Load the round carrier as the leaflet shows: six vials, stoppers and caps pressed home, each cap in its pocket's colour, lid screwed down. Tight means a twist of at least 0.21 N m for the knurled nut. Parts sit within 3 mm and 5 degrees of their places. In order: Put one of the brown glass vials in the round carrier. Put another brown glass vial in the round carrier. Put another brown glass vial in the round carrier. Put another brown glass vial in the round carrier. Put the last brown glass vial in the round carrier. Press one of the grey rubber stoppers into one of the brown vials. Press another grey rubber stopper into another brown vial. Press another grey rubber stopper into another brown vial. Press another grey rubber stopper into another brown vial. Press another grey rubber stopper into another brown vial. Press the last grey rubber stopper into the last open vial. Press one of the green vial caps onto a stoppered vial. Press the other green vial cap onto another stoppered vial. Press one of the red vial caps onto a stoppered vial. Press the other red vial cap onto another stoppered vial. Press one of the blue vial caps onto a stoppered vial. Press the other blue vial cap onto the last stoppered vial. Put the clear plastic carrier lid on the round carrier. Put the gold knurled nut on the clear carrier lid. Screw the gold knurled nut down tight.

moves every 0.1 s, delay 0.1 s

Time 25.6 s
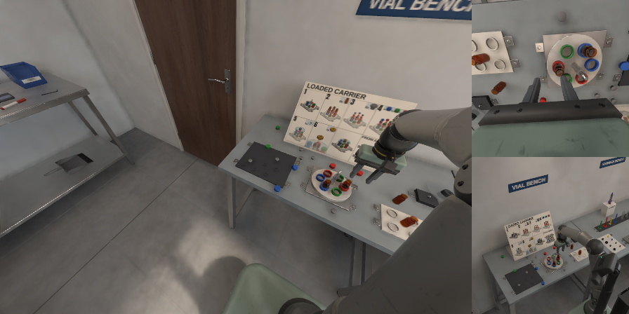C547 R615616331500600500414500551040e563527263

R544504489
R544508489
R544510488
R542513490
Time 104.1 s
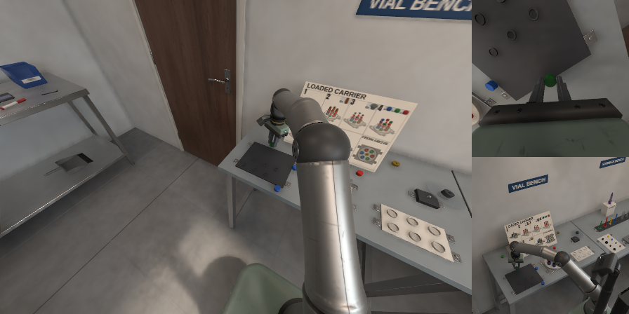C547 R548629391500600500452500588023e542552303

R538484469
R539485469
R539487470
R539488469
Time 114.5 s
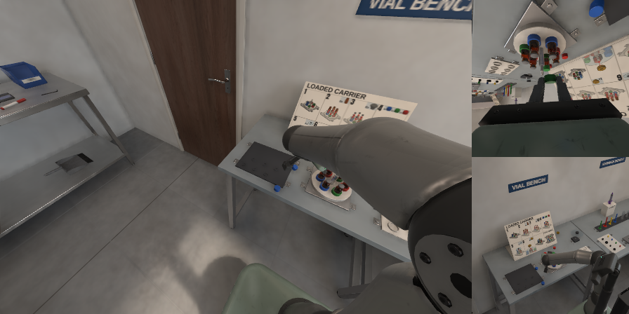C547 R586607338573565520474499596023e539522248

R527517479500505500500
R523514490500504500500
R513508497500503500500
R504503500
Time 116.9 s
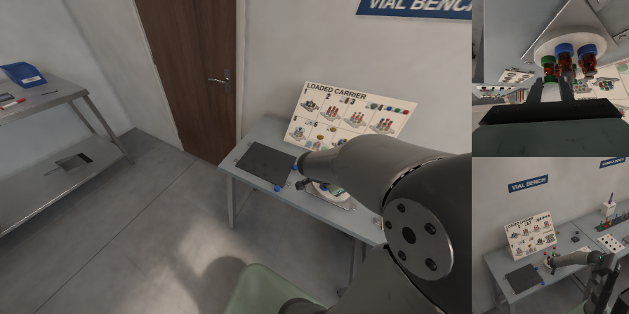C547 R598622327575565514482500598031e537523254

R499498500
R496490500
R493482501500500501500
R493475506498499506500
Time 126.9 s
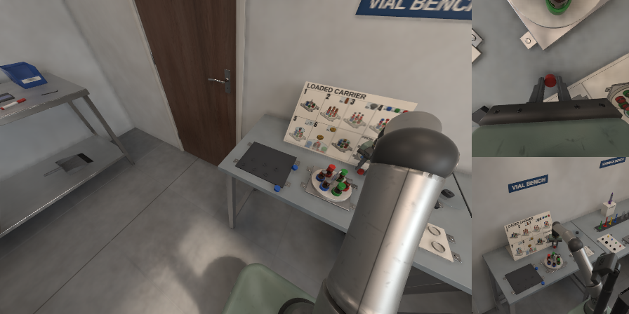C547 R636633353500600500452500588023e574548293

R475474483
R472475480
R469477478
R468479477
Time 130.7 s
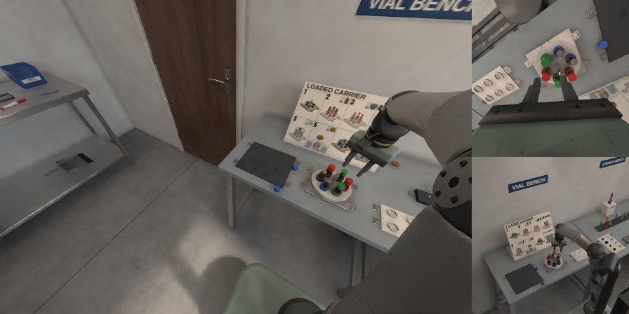C547 R598605333500600501443500582040e552524259

R453507501500491500500
R454518501499491500500
R456524501500492500500
R458527502500492500500
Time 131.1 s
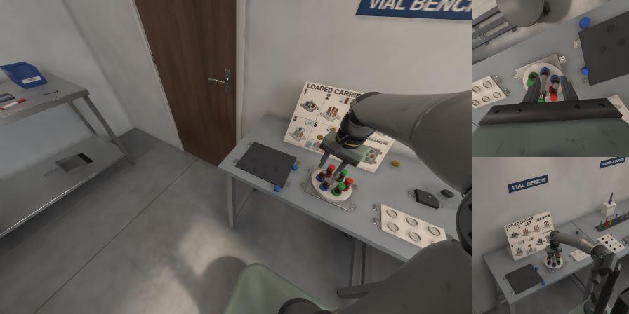C547 R578608333500600500433500574040e549522252

R460529501500491500500
R460531501500491501500
R461530501500491501500
R462529501500491500500
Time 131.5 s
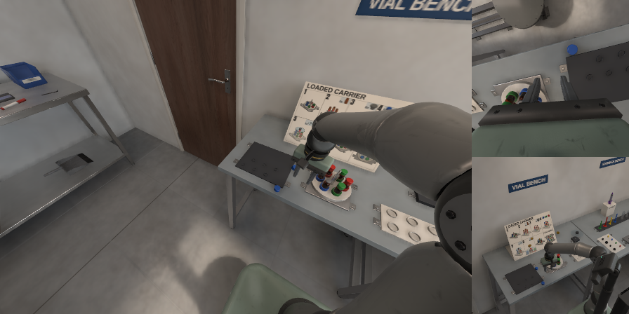C547 R560622334500600500423500564040e546523254

R464527501500492500500
R469520501500493500500
R475514500500494500500
R486506500501496501500
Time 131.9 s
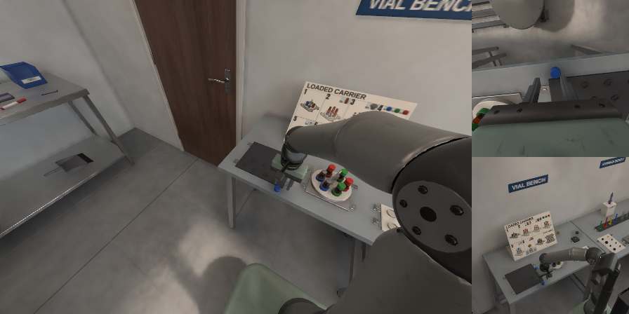C547 R545632334501600500416501554040e542524258

hold
R500500500500500500500
hold
hold
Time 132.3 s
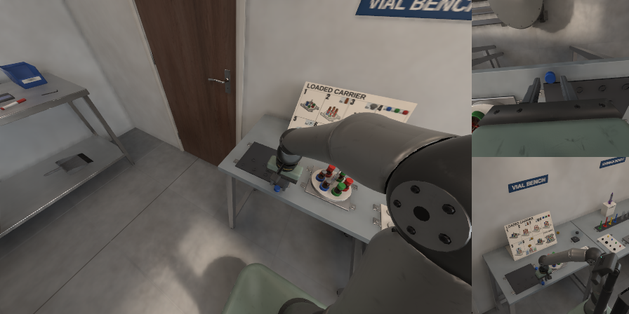C547 R543633334500600500415500552040e542524259

R501508500
R501516500
R500512500
hold
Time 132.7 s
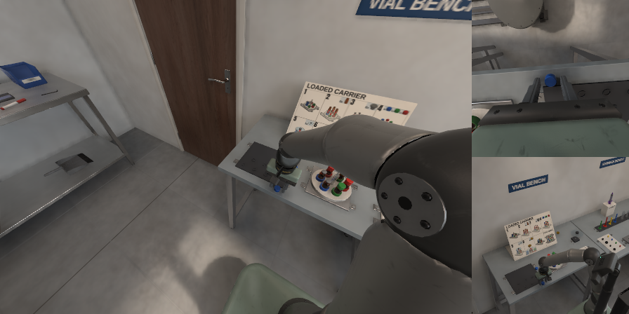C547 R543638334500600500415500552040e541525261

hold
hold
R500500500500500500475
hold
hold
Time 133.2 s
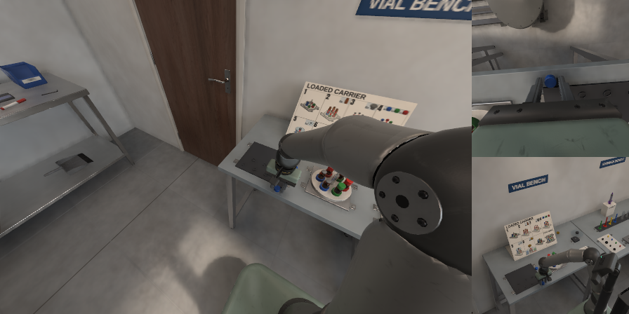C547 R543638334500600500415500552023e541525262

hold
R501498501
R503489500500500500491
R507480500
R517476499
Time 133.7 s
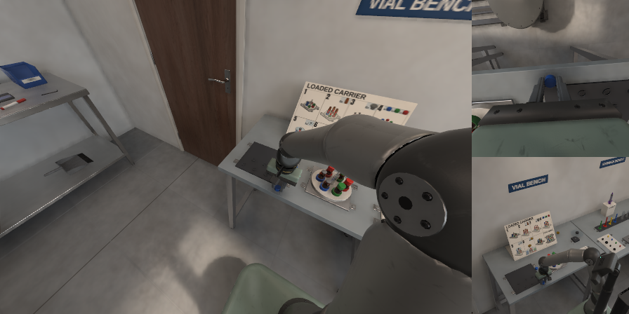C547 R543636334500600500415500552023e542525260

R528475499
R537475499
R543476499
R546478499
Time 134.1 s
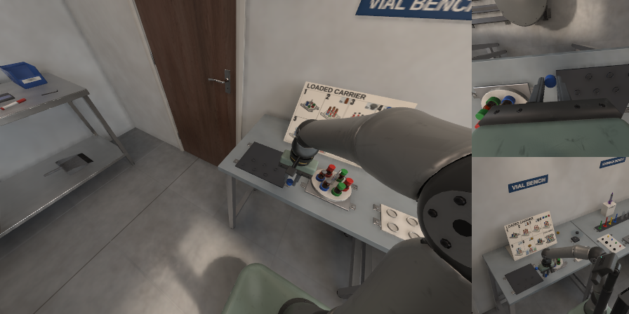C547 R555625334500600500415500552023e545523255

R546480498
R546484499
R544489499
R537497499
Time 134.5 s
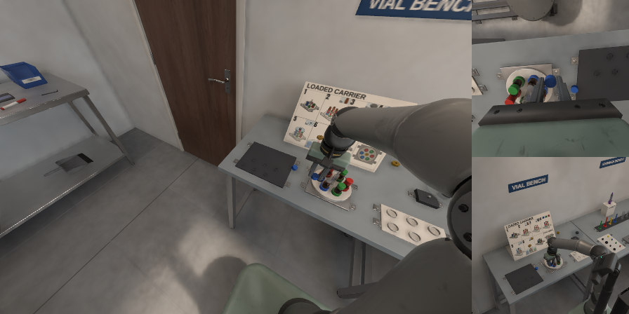C547 R575615333500600500415500552023e549523254

R527503499
R515503500
hold
R500501500
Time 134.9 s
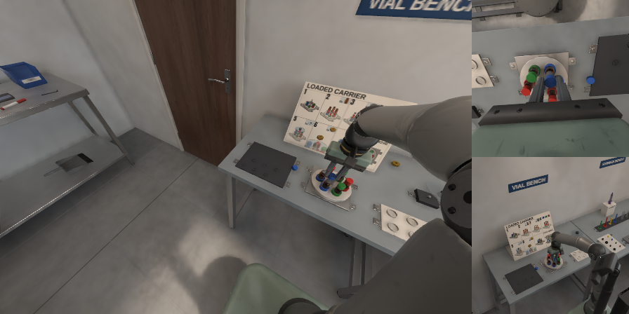C547 R588615333500600500415500552023e551524257

hold
hold
hold
R499505499
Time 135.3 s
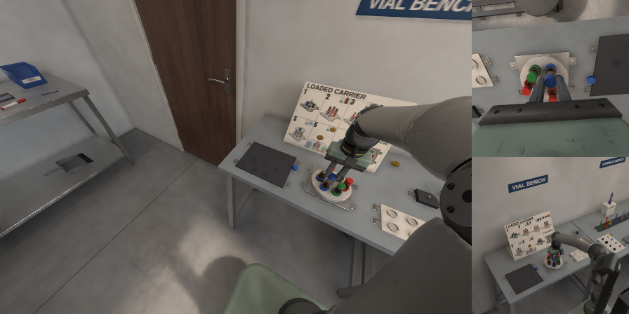C547 R588616333500600500415500552023e551524257

R499510499
R500510500
R500508500
R500507500e497502505
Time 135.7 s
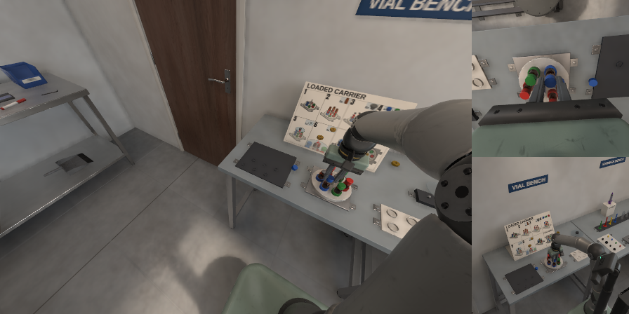C547 R588619333500600500415500552023e551524258

R500506500
R500506500
R500506500
R500506500
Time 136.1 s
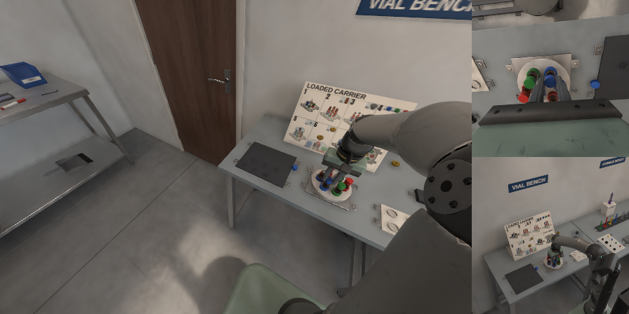C547 R588622333500600500415500552023e550524260

R500506500
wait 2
R500503500
R500501500499500500514
R500500500499500500508
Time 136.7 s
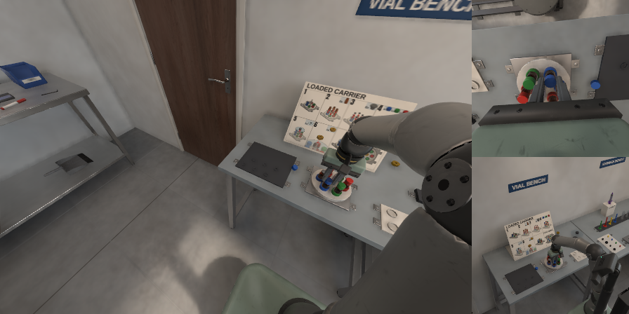C547 R588622333500600500415500552023e550524260

hold
R500500500
R500498500
R499489502
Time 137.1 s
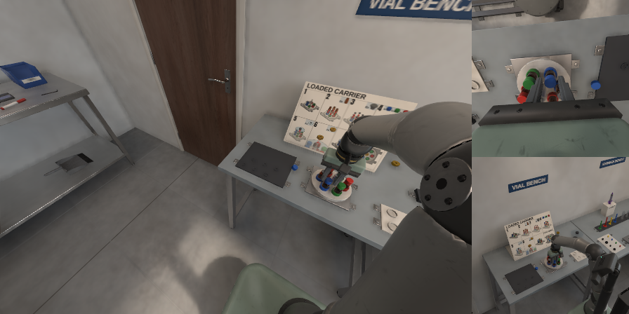C547 R588622333500600500415500552031e550524260

R496480506501500501509
R487480518503500504500
R479485531505500507500
R474498539506500509500
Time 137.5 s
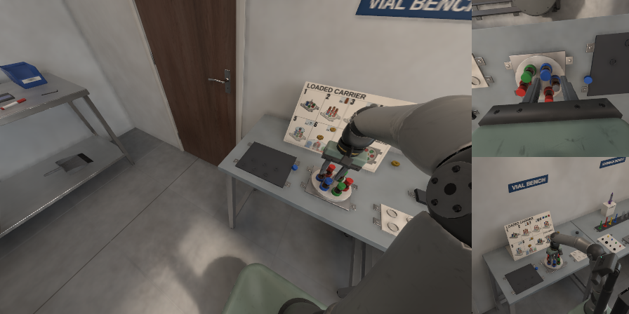C547 R585616337498600502415497552040e550524259

R471510541506500510500
R475523537507500510500
R480532530507500509500
R487532519506500508500
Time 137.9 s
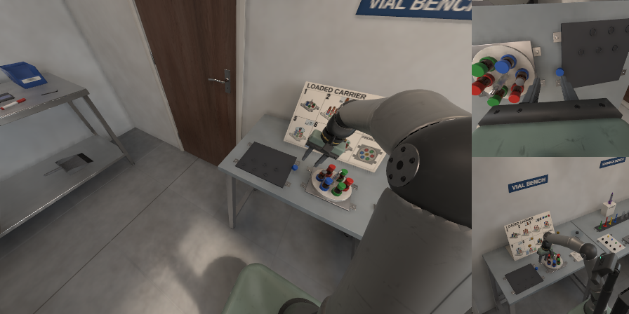C547 R573619354483598511416480551040e551528270

R492528511505500507500
R496516505504500504500
R499505501
R500501499
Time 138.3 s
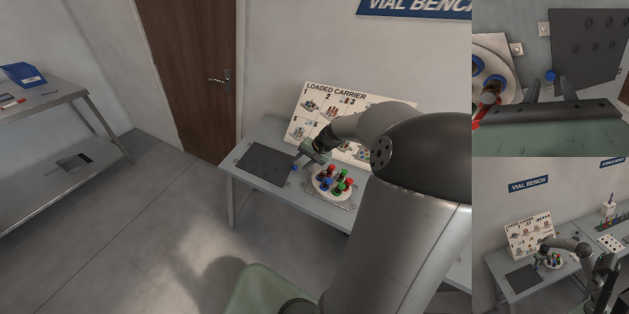C547 R569630360474595518419468549040e553531276

hold
hold
hold
R498508502499500501493
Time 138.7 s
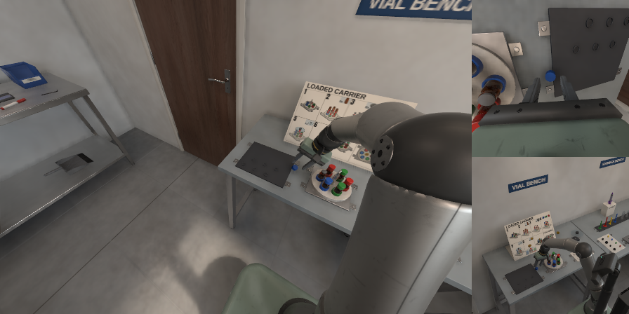C547 R569631360474595519419468549040e553531276

R496515503498500501500
R496515503498500500500
R497509502
hold
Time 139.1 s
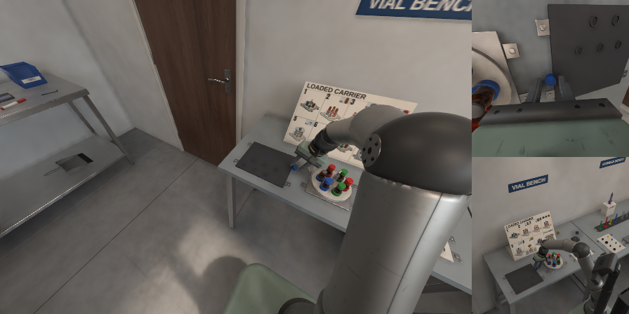C547 R568636361473595516419469550033e553533280

R500501500
hold
hold
R500500500500500500482
hold
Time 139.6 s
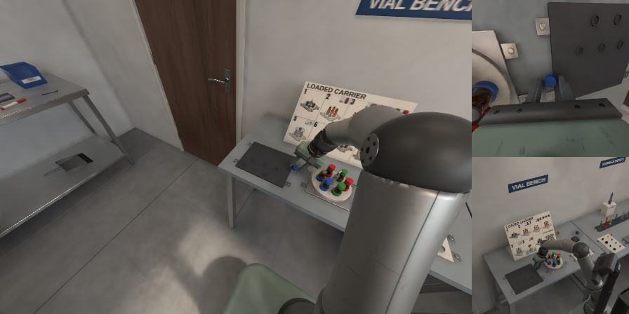C547 R568637361474595516419469550033e553534280

hold
hold
R500498500
R501488498500500500492
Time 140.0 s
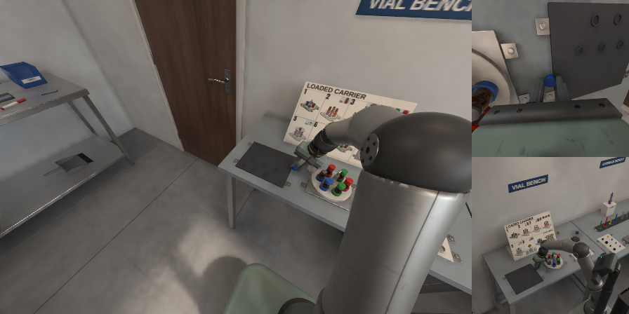C547 R568637361474595516419469550023e553534280

R505476496500500499500
R515468488497500495500
R524465481493500490500
R530466475492500488500
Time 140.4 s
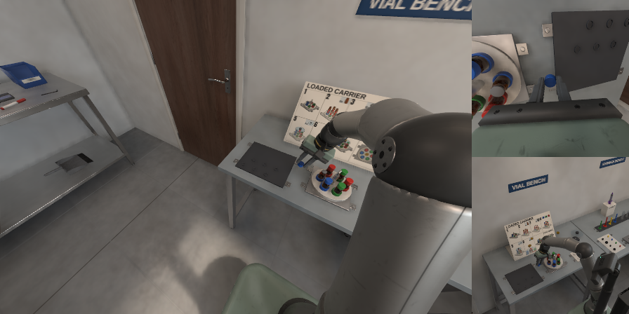C547 R572625357479597514418475551023e553531275

R533470472492500487500
R532482474492500488500
R526495479493500490500
R515501488496500494500
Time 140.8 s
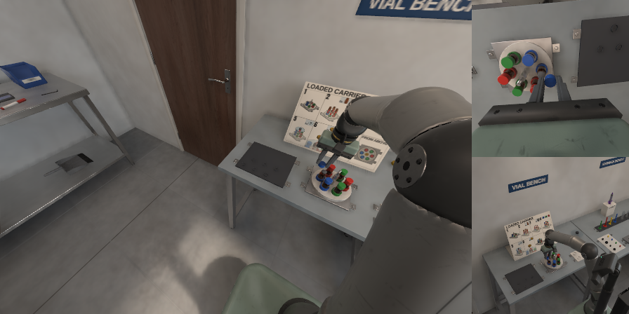C547 R586615346496600502415496553023e551527267

hold
hold
hold
R500506500
R500511500
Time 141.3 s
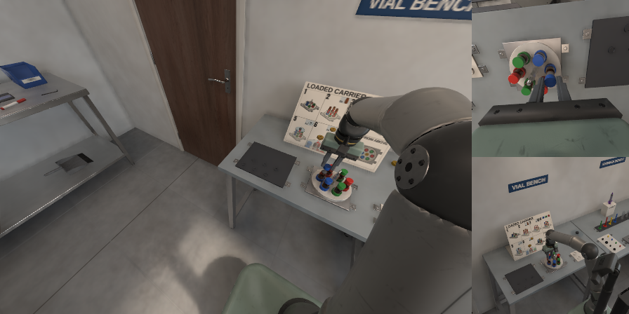C547 R588615344500600500415500553023e551527267

R500511500
R500508500
R500507500e497502504
R500507500
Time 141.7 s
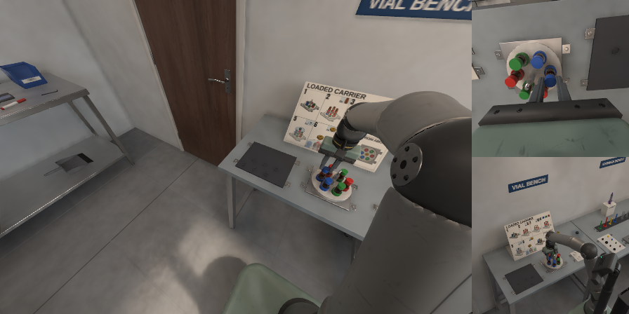C547 R588619344500600500415500552023e551527268

R500506500
R500506500
R500508500
R500506500
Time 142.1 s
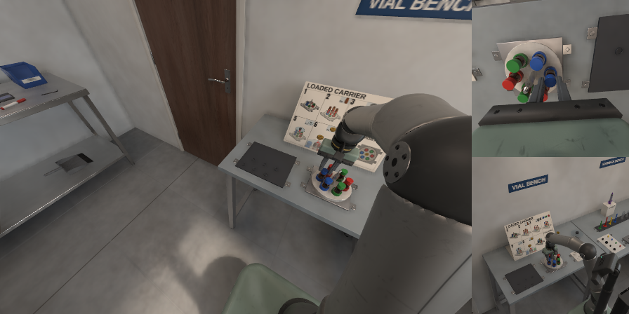C547 R588622344500600500415500553023e550528270

R500506500
hold
hold
R500503499
R500501499499500500515
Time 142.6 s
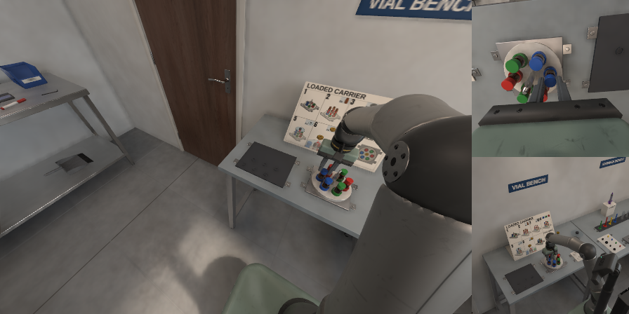C547 R588622344500600500415500553023e551528270

R500501499499500500508
R500500500
hold
R500498500
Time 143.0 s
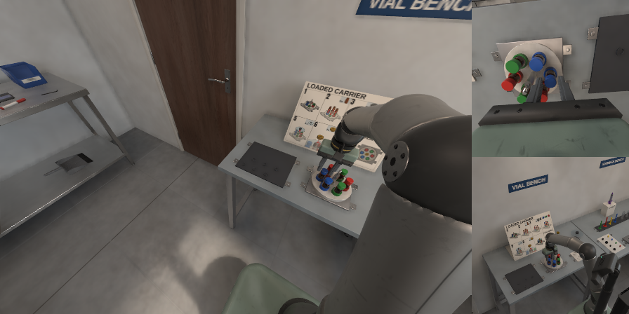C547 R588622344500600500415500553031e550528270

R500488500
R502477500
R507468499501501500500
R515464498502503500517
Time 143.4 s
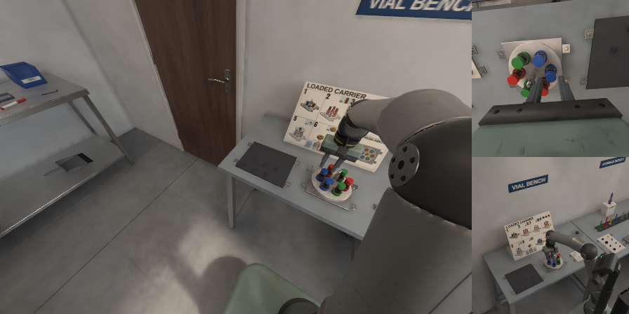C547 R589615344500600500415500553031e550527268

R527465496502504500500
R538470494502505499500
R546479493502505499500
R550487492502504500500
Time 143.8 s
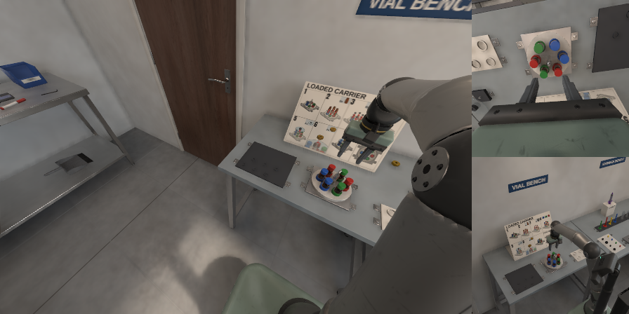C547 R602600342501600503419499558048e553526264

R552495493502504500500
R552499492502505499500
R553502492502505499500
R552505492502504499500
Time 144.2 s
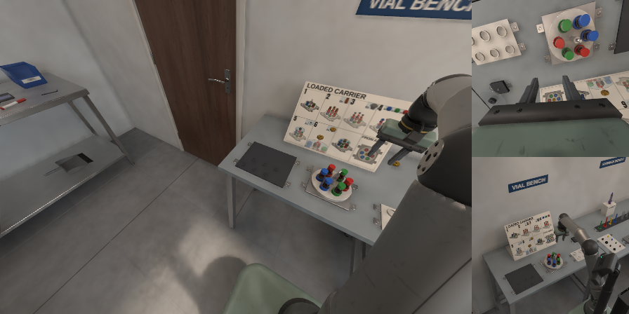C547 R626598338502600506423497564048e561529269

R552507492502504499500
R552509492502505499500
R551511492502505499500e526517516
R550512492502504499500
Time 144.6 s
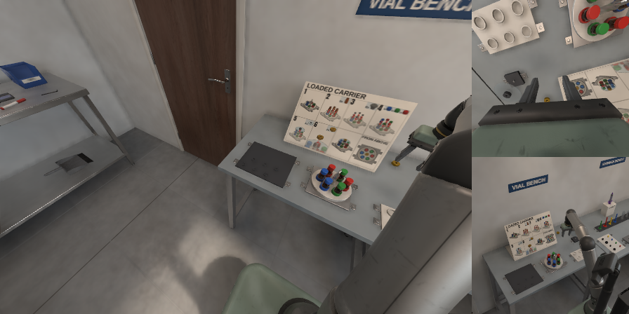C547 R649602334503600509428496569048e572535276

R550514492502504499500
R551516492502505499500
R550517493503505499500
R549518493503504499500
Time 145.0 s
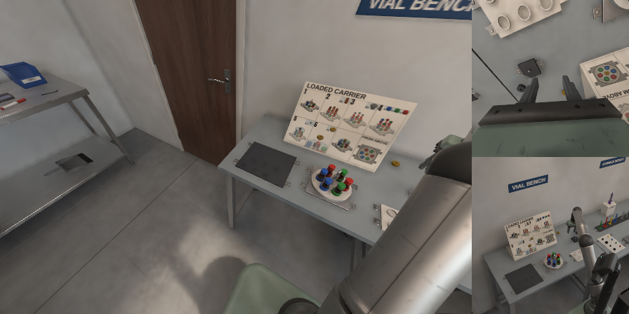C547 R672608330504599511432495574048e587545281

R548520492502504499500
R547522493502504498500
R545523493502505498500
R540524494502505499500
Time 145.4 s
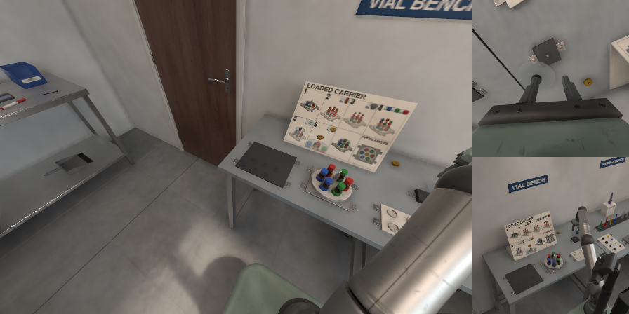C547 R693617327507599514437493578048e604559282

R529524496502504499500
R519522497502503499500
R510512499
hold
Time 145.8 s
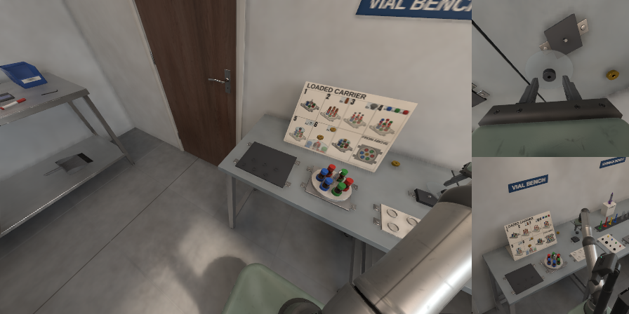C547 R705627325508598516442492581048e616572280

hold
hold
R501511502503501499500
R502521504505501497500
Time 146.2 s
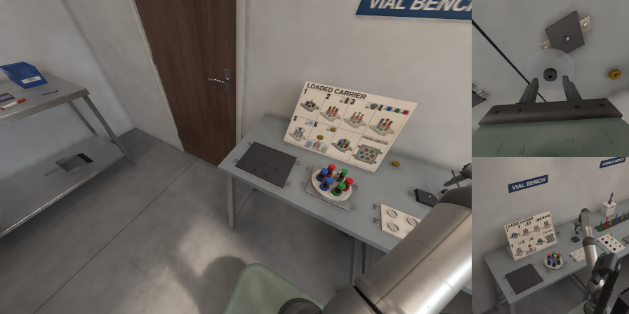C547 R705628325509598517442492581048e617573280

R502519504
R501511503501500499500
R501506501
hold
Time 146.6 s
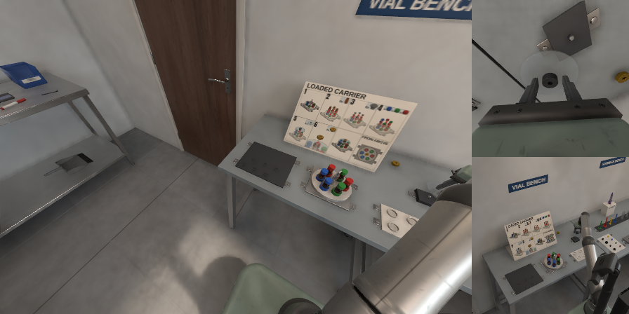C547 R706635326511597521442490581048e615571281

hold
R500500499500500500474
hold
hold
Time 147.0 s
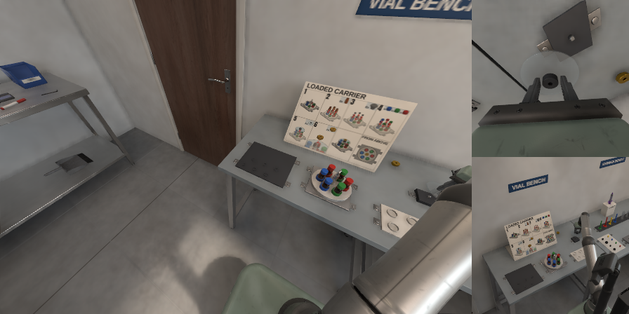C547 R706636326511597521442490581030e615571281

hold
R499498500
R497489501500500500492
R492479501
R480476502500500499500
